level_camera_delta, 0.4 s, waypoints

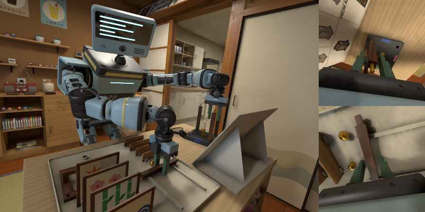R 35 340 496, 0 100 1, 66 1 -75, 36. L 317 193 775, 0 100 0, -80 0 60, 34. Base. Camera 360, 2 19 98, 100 -9 0

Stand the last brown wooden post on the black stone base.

R500500500500500500466 L500500500
